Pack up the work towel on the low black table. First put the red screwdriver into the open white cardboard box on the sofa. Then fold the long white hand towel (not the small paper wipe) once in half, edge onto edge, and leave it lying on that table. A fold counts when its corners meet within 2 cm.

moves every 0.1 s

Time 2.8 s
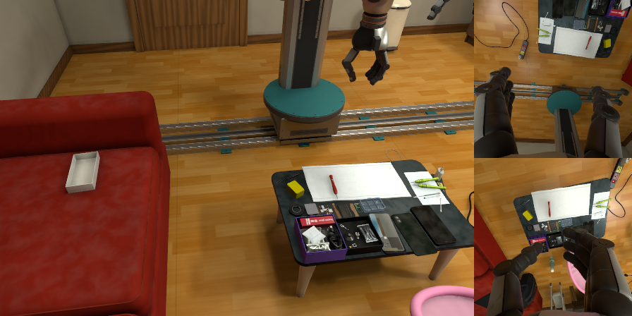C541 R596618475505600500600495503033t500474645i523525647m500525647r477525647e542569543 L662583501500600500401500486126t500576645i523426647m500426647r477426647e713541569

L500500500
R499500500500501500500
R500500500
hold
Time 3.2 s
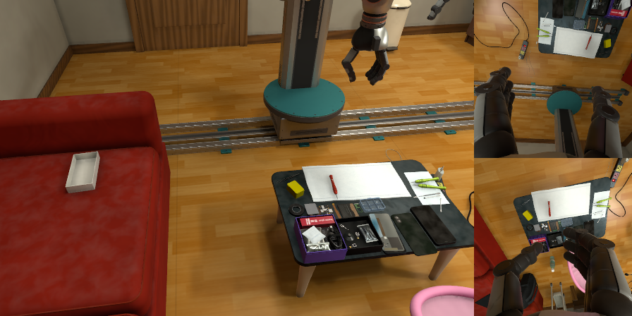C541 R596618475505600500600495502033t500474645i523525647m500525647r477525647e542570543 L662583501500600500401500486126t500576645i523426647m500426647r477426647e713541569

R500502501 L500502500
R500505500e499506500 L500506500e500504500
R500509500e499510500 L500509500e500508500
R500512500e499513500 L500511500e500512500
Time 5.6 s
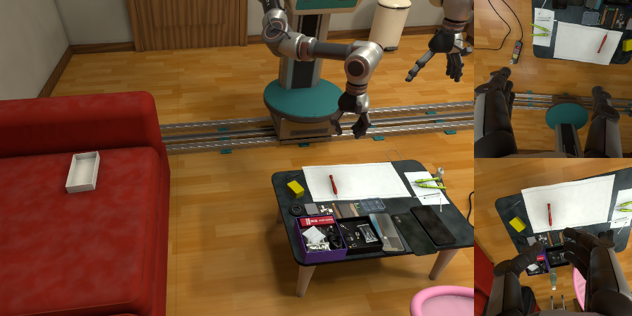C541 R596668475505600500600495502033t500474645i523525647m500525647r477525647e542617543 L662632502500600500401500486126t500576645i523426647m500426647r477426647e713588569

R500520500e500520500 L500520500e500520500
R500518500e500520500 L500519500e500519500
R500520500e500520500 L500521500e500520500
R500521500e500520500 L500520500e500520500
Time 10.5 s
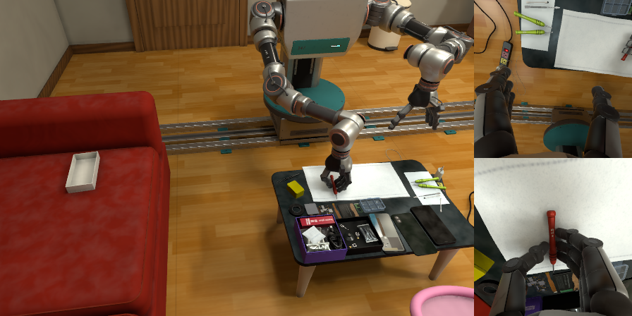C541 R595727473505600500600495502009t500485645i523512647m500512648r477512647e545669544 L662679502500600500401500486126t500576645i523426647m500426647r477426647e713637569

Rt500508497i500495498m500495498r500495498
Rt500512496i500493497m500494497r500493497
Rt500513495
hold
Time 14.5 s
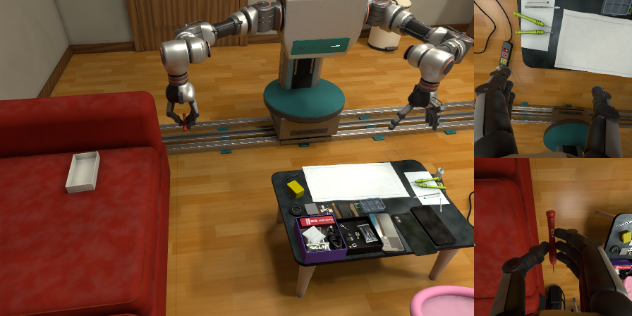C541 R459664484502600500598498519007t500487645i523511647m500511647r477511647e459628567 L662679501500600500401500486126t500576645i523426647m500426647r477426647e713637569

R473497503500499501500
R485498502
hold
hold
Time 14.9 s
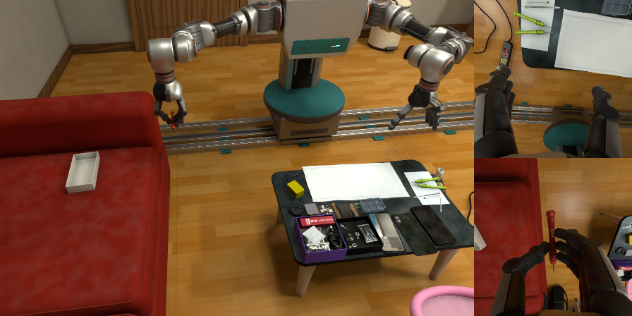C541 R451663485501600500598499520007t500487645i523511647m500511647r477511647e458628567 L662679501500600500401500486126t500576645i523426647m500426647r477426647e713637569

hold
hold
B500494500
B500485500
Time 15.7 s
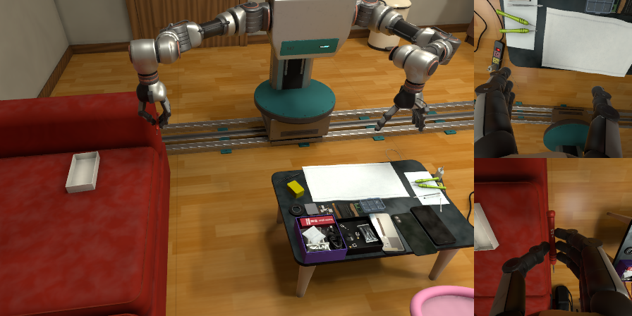C541 R436663483500600500598500520007t500487645i523511647m500511647r477511647e443628565 L646679499500600500401500486126t500576645i523426647m500426647r477426647e697637567

B500442500
B500438500
B500435500
B500435500
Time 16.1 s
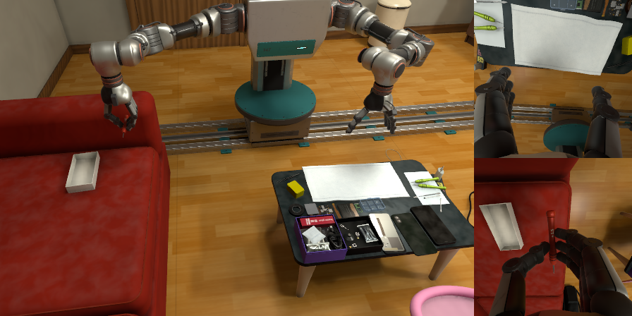C541 R408663479501600500598499520007t500487645i523511647m500511647r477511647e415628561 L619679495500600500401500486126t500576645i523426647m500426647r477426647e670637563

B500436500
B500440500
B500445500
B500451500
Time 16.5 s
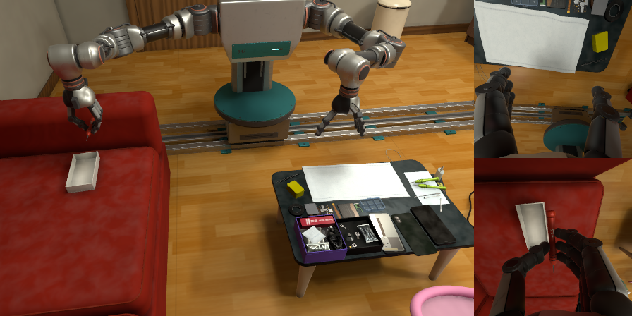C541 R382663475501600500598499520007t500487645i523511647m500511647r477511647e389628557 L592679492500600500401500486126t500576645i523426647m500426647r477426647e643637559

B500458501
B500468500
B500478500
B500489500
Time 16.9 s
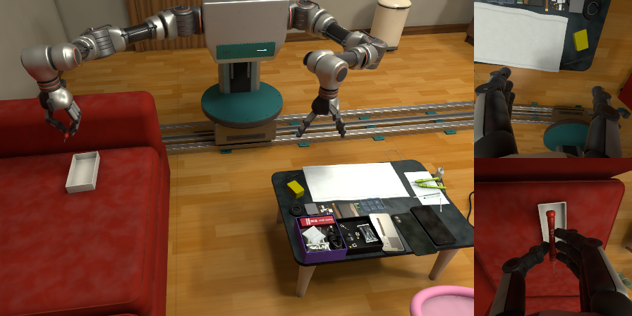C541 R367663473501600500598499520007t500487645i523511647m500511647r477511647e374628555 L577679489500600500401500486126t500576645i523426647m500426647r477426647e628637557

hold
hold
hold
hold
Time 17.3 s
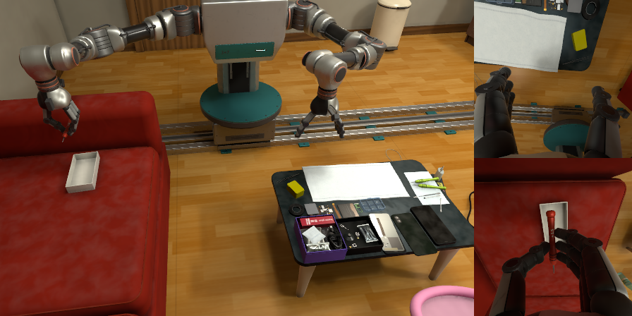C541 R366663473501600500598499520007t500487645i523511647m500511647r477511647e373628555 L577679489500600500401500486126t500576645i523426647m500426647r477426647e628637557

hold
hold
R501508498
R502517496
R502524494
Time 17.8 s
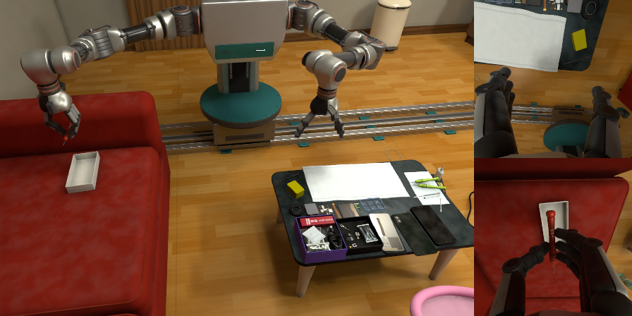C541 R367667472501600500598499520007t500487645i523511647m500511647r477511647e373629555 L576679489500600500401500486126t500576645i523426647m500426647r477426647e627637557

R503529493
R504535492500499500500
R504540491
R504541490
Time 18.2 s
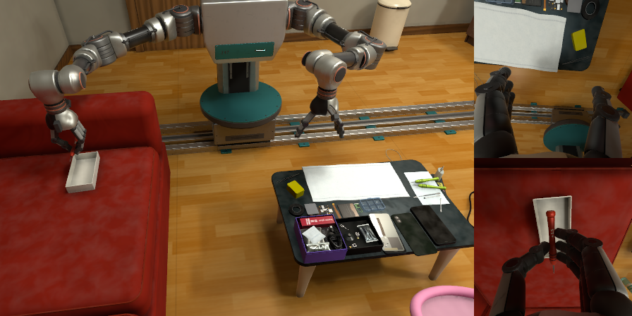C541 R368682468501600501598499521007t500487645i523511647m500511647r477511647e376635553 L576679489500600500401500486126t500576645i523426647m500426647r477426647e627637557

R504540491499500501500
R502536494
R501531497
R501525499
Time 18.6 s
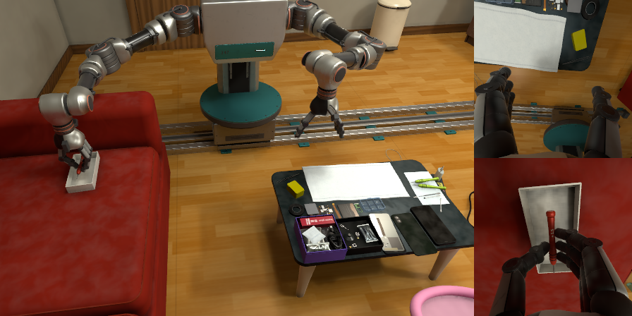C541 R369698466500600500598500521007t500487645i523511647m500511647r477511647e378641551 L576679489500600500401500486126t500576645i523426647m500426647r477426647e627637557

R501520500e500503500
R500513500e500501500
R500507500
R500504500
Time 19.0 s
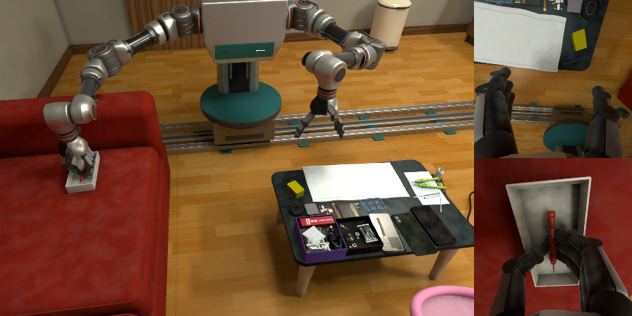C541 R370705465500600500598500521007t500486645i523511647m500511647r477511647e379642551 L576679489500600500401500486126t500576645i523426647m500426647r477426647e627637557

hold
hold
R500501500t500509497i500495498m500495498r500495498
R500500500t500503499i500498499m500498499r500498499 L500500500500502500500
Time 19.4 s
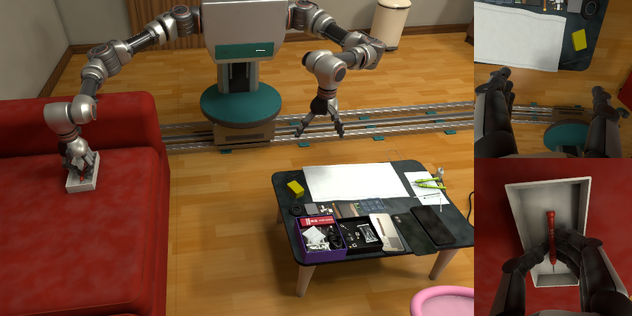C541 R370705465500600500598500521007t500486645i523511647m500511647r477511647e379643551 L576679489500600500401500486126t500576645i523426647m500426647r477426647e627637557

Rt500499500i500501500m500501500r500501500 L500500500500510500500
R500499500t500499500i500502500m500502500r500501500 L500500500500520500500
R500494500t500498500i500502500m500502500r500502500 L500500500500532500500
R500488500t500498500i500503500m500502500r500503500 L500500500500541500500
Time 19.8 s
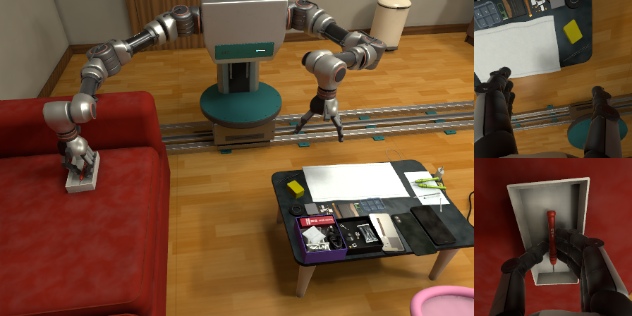C541 R370703465500600500598500521011t500484645i523513647m500513647r477513647e378642551 L576679489500600500403500524126t500576645i523426647m500426647r477426647e627637557

R500480500t500496500i500504500m500504500r500504500 L500500500500545500500
R500472500t500497500i500504500m500504500r500504500 L500500500500546500500e501495500
R503463500 L500500500500547500500
R508458501 L500500500500547500500
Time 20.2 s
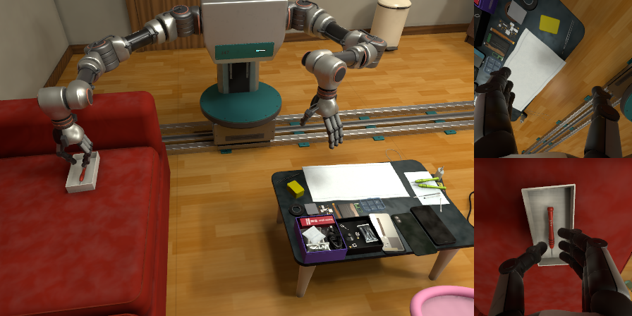C541 R371689466500600500598500521018t500481645i523517647m500517647r477517647e377638551 L576679489500600500443500582126t500576645i523426647m500426647r477426647e628635557

R522462503 L500500500500546500500
R535471504 L500500500500546500500
R544484505 L500500500500546500500e501495500
R549494506501502499500e500499501 L500500500500546500500
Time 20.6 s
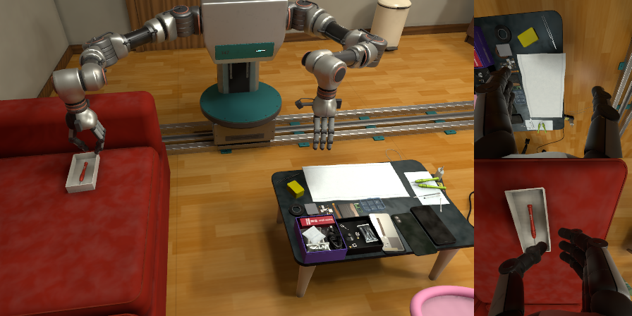C541 R384678467499600499598501521018t500481645i523517647m500517647r477518647e376635552 L576679489500600500501500600126t500576645i523426647m500426647r477426647e628634557

R551500506e502500499 L500500500500546500500
R552500506500502499500 L500500500500546500500
R552501506 L500500500500546500500
R551501506500501499500 L500500500500546500500
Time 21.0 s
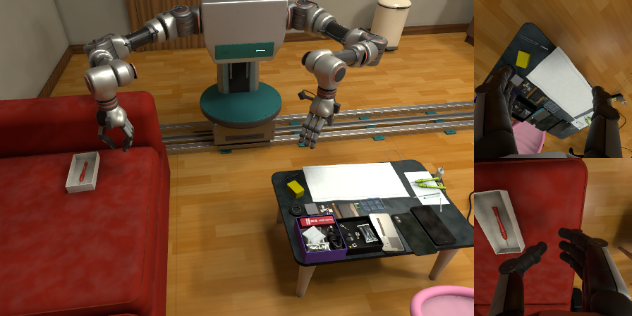C541 R410678471500600499598500518018t500481645i523517647m500517647r477518647e378636550 L576679489500600500573500569126t500576645i523426647m500426647r477426647e628634557

R551501506501502500500 L500500500500546500500
R551500506501502500500 L500500500500544500500
R551500506500502499500 L500500500500536500500
R550500506500502499500e516501486 L500500500500526500500
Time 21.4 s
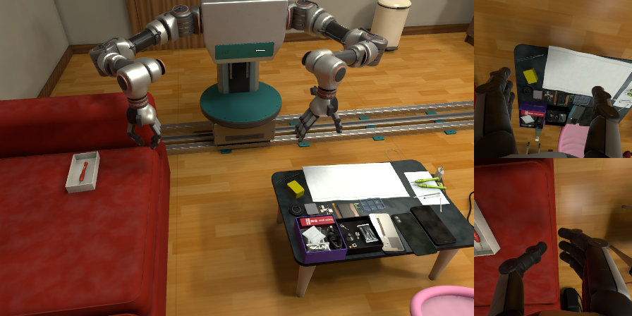C541 R432678474500600499599500515018t500481645i523517647m500517647r477518647e384638545 L576679489500600500599500516126t500576645i523426647m500426647r477426647e628634557

R550501506501502499500e519500484 L500500500500514500500
R551500506500502499500
R551500506500502500500
R551500506e524495483
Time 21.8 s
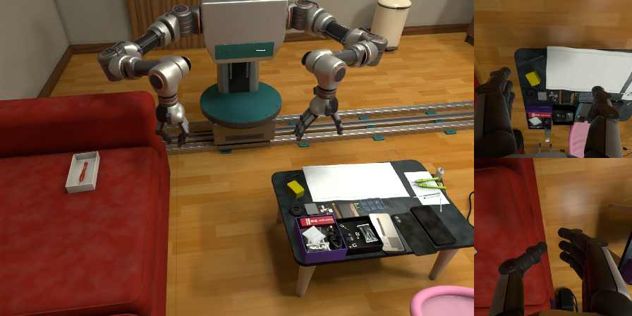C541 R455678477500600500599500512018t500481645i523517647m500517647r477518647e394639538 L576679489500600500600500508126t500576645i523426647m500426647r477426647e628634557

R550500506500501499500e525491483
R550499507500502499500e528494483
R547500506e528498485
R543500505500501500500
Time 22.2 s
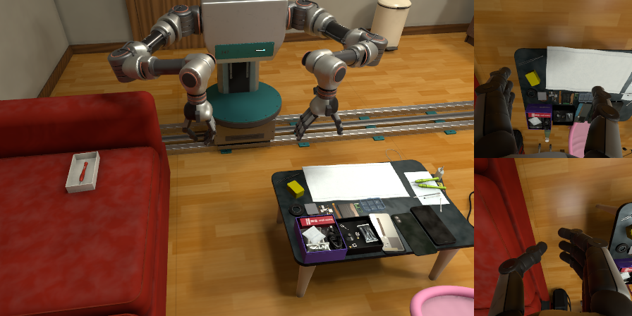C541 R476678480500600500600500510018t500481645i523517647m500517647r477518647e406636530 L576679489500600500600500508126t500576645i523426647m500426647r477426647e628634557

R536500504500502500500
R527500503
R515500502500501499500
hold
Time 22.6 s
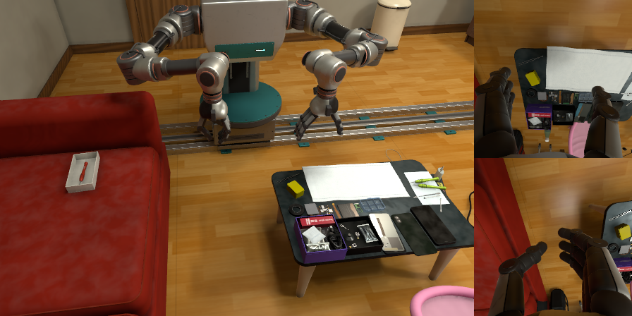C541 R486678482500600500600500508018t500481645i523517647m500517647r477518647e415636527 L576679489500600500600500508126t500576645i523426647m500426647r477426647e628633557

hold
hold
B500503500
B500511500
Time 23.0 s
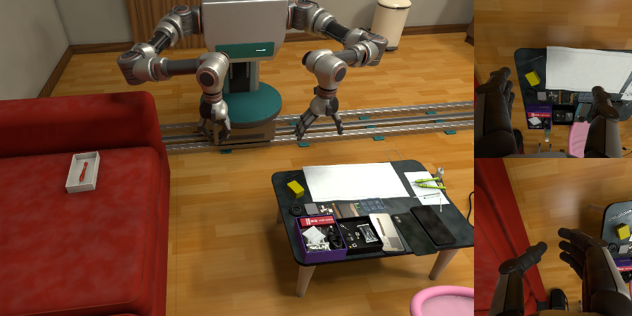C541 R487678482500600500600500508018t500481645i523517647m500517647r477518647e415637527 L577679490500600500600500508126t500576645i523426647m500426647r477426647e629633557

B500521501
B500532501
B500541501
B500549501
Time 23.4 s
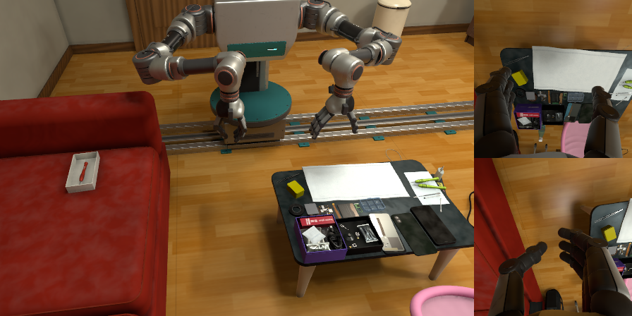C541 R500678484500600500600500508018t500481645i523517647m500517647r477518647e428637529 L590679492500600500600500508126t500576645i523426647m500426647r477426647e642633560

B500556501
B500561502
B501564502
B501565502
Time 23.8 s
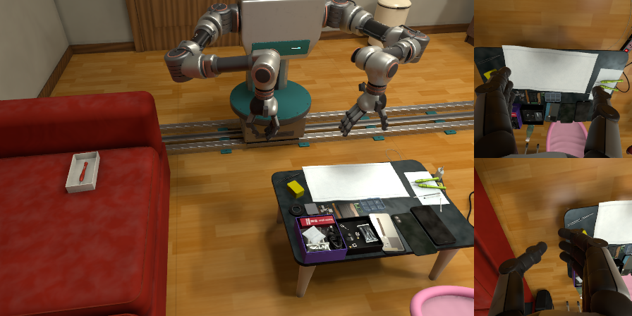C541 R527678487500600500600500508018t500481645i523517647m500517647r477518647e455637532 L617679496500600500600500509126t500576645i523426647m500426647r477426647e668633564

B500564501
B500561501
B501557501
B501551502
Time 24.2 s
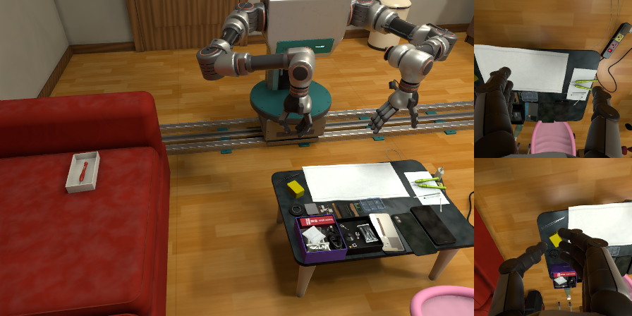C541 R558678491500600500600500509018t500481645i523517647m500517647r477518647e483637535 L648679500500600500600500509126t500576645i523426647m500426647r477426647e696633568

B500543502
B500534501
B501525500
B501514500
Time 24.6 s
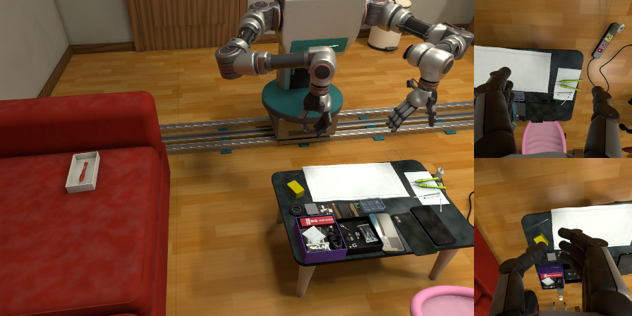C541 R571678493500600500600500509018t500481645i523517647m500517647r477518647e499637537 L662679502500600500600500510126t500576645i523426647m500426647r477426647e712634571

hold
hold
hold
hold
hold
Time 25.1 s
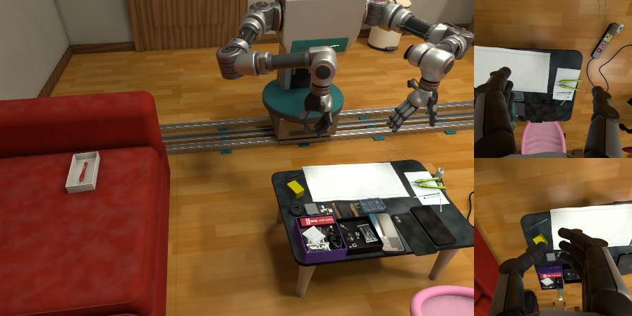C541 R572678493500600500600500509018t500481645i523517647m500517647r477518647e500637537 L662679502500600500600500510126t500576645i523426647m500426647r477426647e713633571

hold
Li500499500r500499500
Li500493497r500493497
Li500486493r500486493
Li500476485r500476485
hold
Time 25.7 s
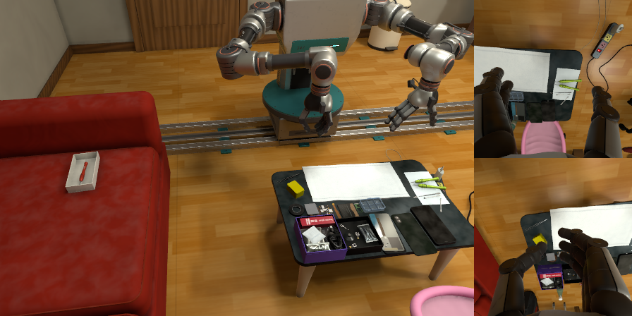C541 R572678493500600500600500509018t500481645i523517647m500517647r477518647e500637537 L662679502500600500600500510126t500576645i523413641m500426647r477413641e713633571

hold
Li500493495r500493495
Li500496497r500496497
Li500497498r500497498
Rt500498500i500503501m500502500r500502501
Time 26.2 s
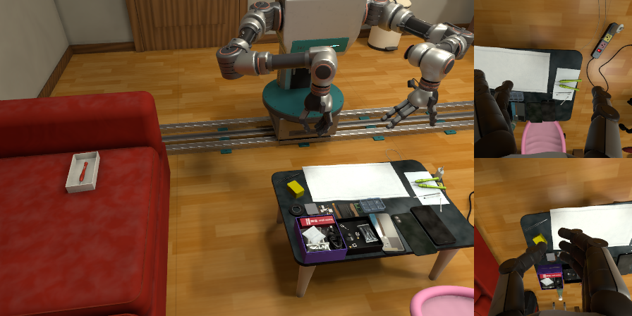C541 R572678493500600500600500509018t500481645i523517647m500517647r477518647e500637537 L662679502500600500600500510126t500576645i523398629m500426647r477398629e713633571

Rt500487504i500514503m500513503r500514503
Rt500468506i500541503m500533505r500541503
Rt500453502i500566493m500546501r500565493
Rt500455497i500569481m500545496r500569481
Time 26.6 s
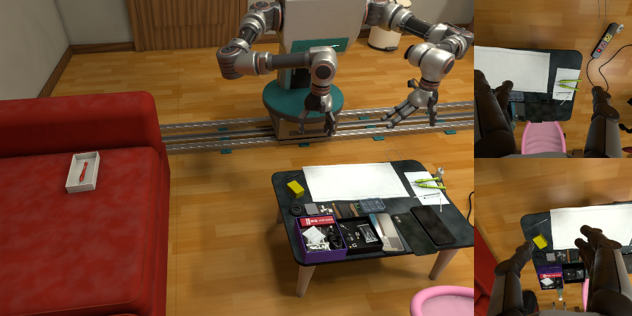C541 R572678493500600500600500509085t500450651i523566649m500553651r477565649e500637537 L662679502500600500600500510126t500576645i523397629m500426647r477397629e713633571

Ri500548479r500548479
Rt500481495r500524485
Ri500510492r500510492
Ri500505496
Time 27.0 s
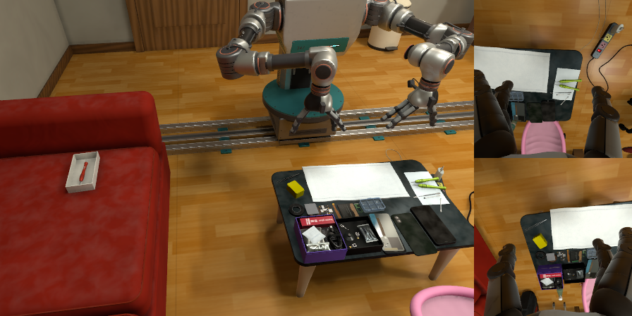C541 R572678493500600500600500509126t500425646i523601631m500574646r477601630e500637537 L662679502500600500600500510126t500576645i523397629m500426647r477397629e713633571

R500502498499500500500t500503499m500495500 L499502498499500500500t500496500m500505500
R501506492498500500500t500510499m500489500 L498506492498500500500t500490500m500510500
R503511486497500499500t500511499m500488500 L497511485497500500500t500488500m500512500
R504516479495500499500t500510499m500489500 L495515479495500500500t500490500m500511500
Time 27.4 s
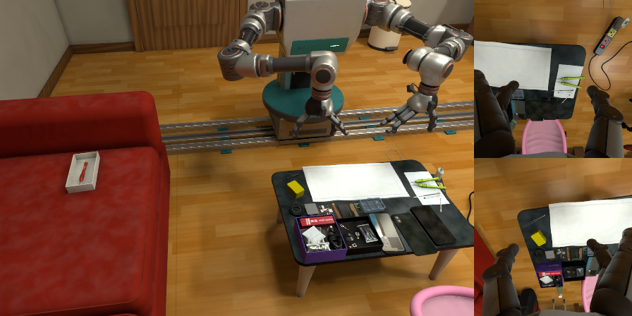C541 R573682489501600496600499509110t500435645i523603629m500562647r477603629e501638537 L662682497500600496600500510111t500566645i523397629m500437647r477397629e711635570

R504520475495500499500t500508500m500488500 L493518474494500500500t500492500m500511500
R505523472495500499500t500507500m500488500 L493522470494501500500t500493500m500511500
R505524470494500499500t500506500m500488500 L492524468494501500500t500494500m500511500
R506524469493500499500t500507500m500488500 L491524467494500500500t500494499m500511499
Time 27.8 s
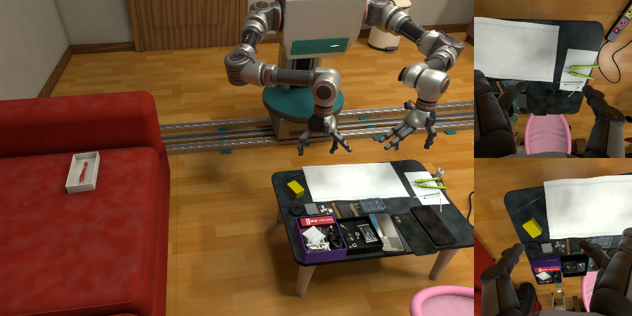C541 R575692476502599489600499509089t500442645i523603629m500549647r477603629e507642536 L658692484500599488600501509090t500558646i523397629m500450647r477397629e704639565

R506525469493500499500t500507500m500488500 L492524467494500500500t500493499m500511500
R506527469493500499500t500508500m500488500 L492525468493500500500t500492499m500512500
R505529472493500499500t500509500m500488500 L492528471493501500500t500491499m500512500
R504531477493500499500t500509500m500488500 L493531475493501500500t500491500m500512500
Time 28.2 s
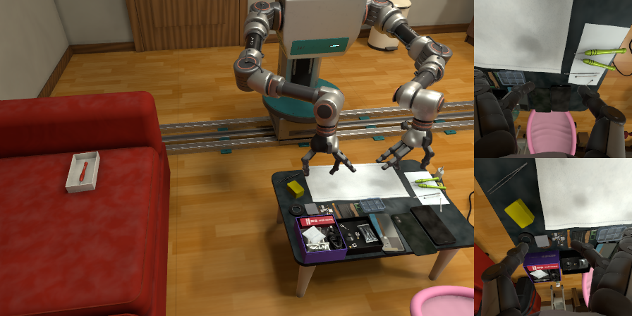C541 R578704463504598480600498509067t500450645i523603629m500535647r477603629e515647536 L655704470500598480600502508069t500550645i523397629m500463647r477397629e692645561

R503532482494500499500t500510500m500488500 L495531481493500501500t500491500m500512500
R502529489494499499500t500509500m500489500e503512503 L497529488494500501500t500491500m500512500e494513501
R501524495494500499500t500509500m500495500 L499525494494500500500t500491500m500505500
R500518498495500498500t500511500m500495500 L499518497494500500500t500489500m500505500
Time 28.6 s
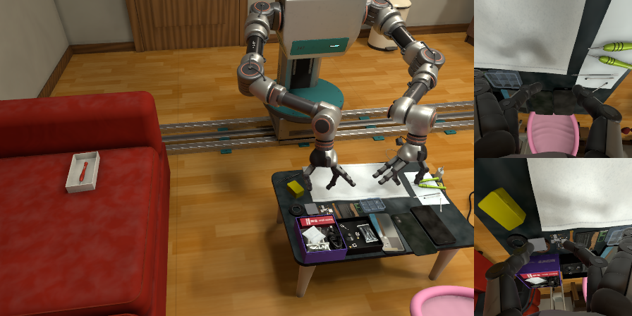C541 R579716459505596472600497509047t500460646i523603629m500524647r477603629e517653537 L654716466499596472600503508048t500540645i523397629m500474647r477397629e688651561

R500512499496500499500t500511500 L499512499496500500500t500488500m500504500
R500505500t500512500m500498500 L500505500498500500500t500488500
Rt500506499m500498499 Lt500488500
Rt500504498i500498502m500494498r500498501 L500500500t500495499i500501501m500509498r500501501
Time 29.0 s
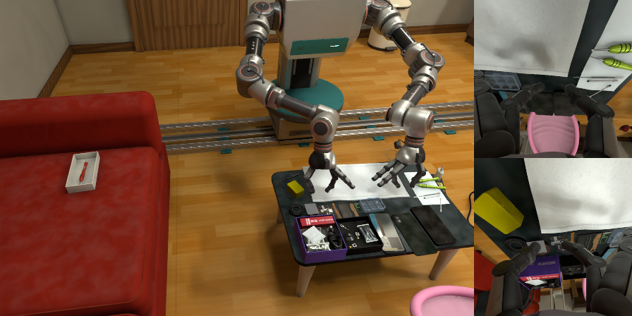C541 R579718458506595470600497509033t500470645i523603629m500521646r477603629e516655538 L654718465499595469600503508032t500528645i523397629m500478647r477397629e689653562

Rt500504499i500500501m500500499r500500499 Lt500499500i500500499m500501500r500500499
Rt500502500m500498500r500501500 L500500500t500499500m500501500
R500501500t500506499i500499501m500494498r500499502 Lt500497500i500499499m500496501r500499499
R501506500t500509498i500495504m500487496r500497503 L500506500i500496497r500496497
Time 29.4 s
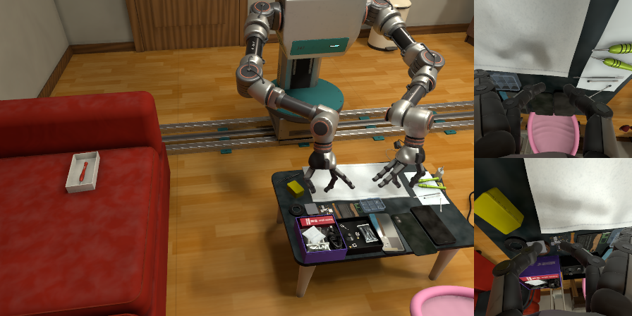C541 R579718458506595470600497509025t500474644i523601630m500517645r477602630e516655538 L654718465499595469600503508028t500526645i523400632m500480646r477400632e689653562

R503513500t500503500i500501499m500503501r500501500 L500513500t500497500i500496496r500496496
R503519500 L500519499500501500500i500498498r500498498
R503521501m500510503 L500521499
R503517501t500499501r500501499 L500518500
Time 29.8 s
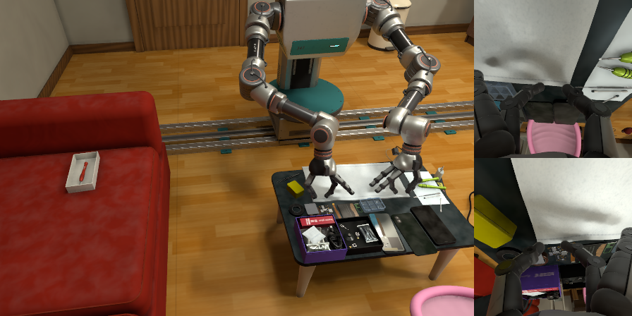C541 R580726459506595470600497509026t500477644i523602630m500521646r477603629e519659538 L654726465499595469600503507028t500524645i523397629m500478647r477397629e686657562

R502511500 L501511500
R501506500 L500505500
R500503500
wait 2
R501503500t500504500m500496500 L499503500t500497501m500505500
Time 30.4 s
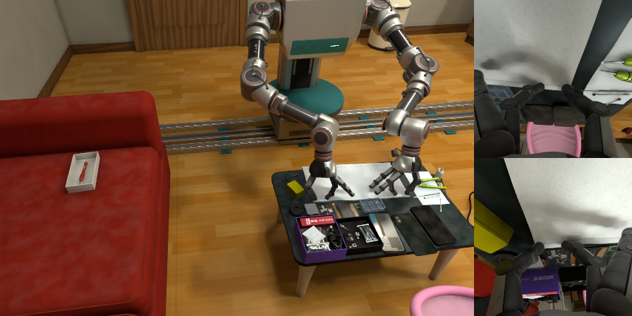C541 R581727459506595469600497509027t500476645i523602629m500521646r477603629e520660539 L654727465499595469600503507027t500523645i523397629m500478647r477397629e685658562

R502503500 L498502500t500496500
R503503500t500504500m500496500 L497502500m500505500
R503503501t500504500m500496500 L496503500t500495500m500505500
R504503501t500504500m500496500 L496503500t500495500m500505500
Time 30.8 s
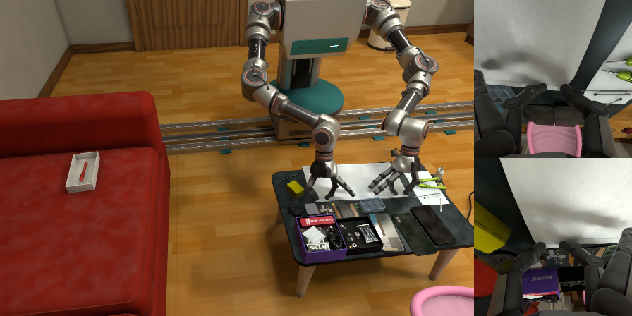C541 R582727459506595469600497509020t500479645i523602629m500517646r477603629e521660539 L653727465499595469600503507019t500520645i523397629m500483647r477397629e685658562

R504503501t500504500m500496500 L496502500m500505500
R503503501t500504500m500496500 L496502500t500495500m500505500
R503503501t500504501m500497501 L496503500t500495500m500505500
Rt500504501m500496501 Lm500505500
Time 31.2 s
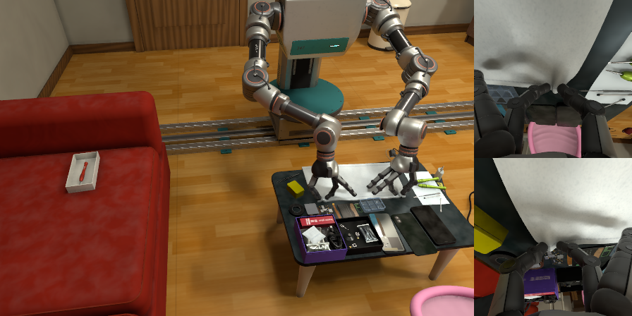C541 R583727459506595469600497509011t500483645i523602629m500512646r477603629e522660539 L652727465499595469600503507008t500515645i523397629m500489647r477397629e684658562

Rt500504500m500496500 Lt500496500m500505500
Rt500505500m500495500 Lt500496500m500505500
Rt500505500m500495500 Lt500495500m500505500
Rt500505500m500495500 Lm500506500
